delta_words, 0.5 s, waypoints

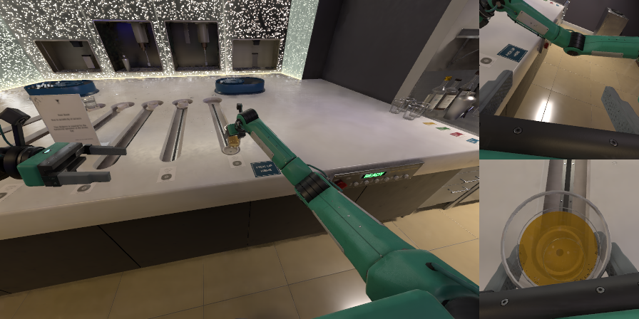R -31 424 759, -31 71 63, 90 -1 44, 83. L -295 235 290, 94 22 27, 31 -14 -94, 110. Head -11 38. Camera 532, 0 62 79, 100 0 0

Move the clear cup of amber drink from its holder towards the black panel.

R right 147 down 2 near 137 cw 7 close 6 L right 1 tipaway 0
